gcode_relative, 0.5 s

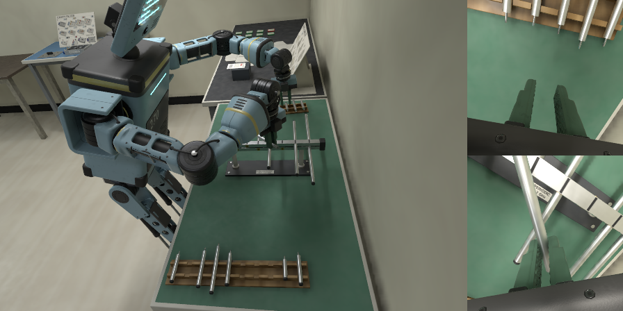R 528 -103 180, 4 5 -100, 71 70 7, 10. L 580 317 109, 8 0 -100, 99 8 8, 24. Base. Camera 581 -953 808, -17 77 -61, 98 12 -12

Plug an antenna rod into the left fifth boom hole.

T1 G91 G1 X26.6 Y105.7 Z3.7 A0.5 B-0.6 C-37.9 S0.0
T2 G91 G1 X29.5 Y86.9 Z-31.0 A0.2 B-1.2 C1.1 S24.3
